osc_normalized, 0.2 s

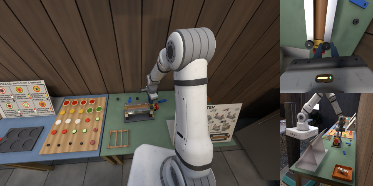R 490 184 148, 0 0 -100, 86 51 0, 26. Base. Camera 0 166 810, 64 13 -76, 20 -98 0

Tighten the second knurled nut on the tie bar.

[0.000, 0.000, 0.000, -0.004, 0.001, -0.369, 1.00, 0.000, 0.000, 0.000]
